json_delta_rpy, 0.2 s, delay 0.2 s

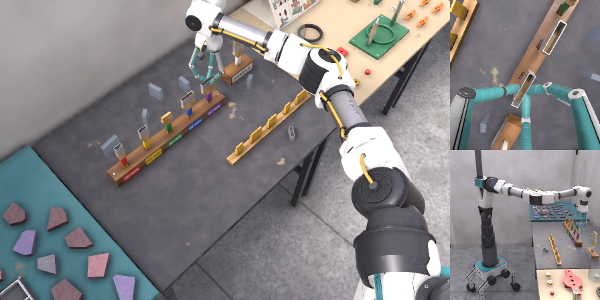R 449 -765 153, 4 6 -100, 77 -64 -1, 9, tips 0 -16 199, 9 5 198, -4 4 199. Base. Camera 307 160 1188, 5 -53 -84, -100 -10 0

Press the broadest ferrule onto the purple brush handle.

{"arm": {"position": {"x": 0.6, "y": 0.7, "z": -5.5}, "grip": 0.07, "index": {"index_x": 1.1, "index_y": 0.5, "index_z": 1.3}, "middle": {"middle_x": -1.6, "middle_y": -2.2, "middle_z": 0.4}}}
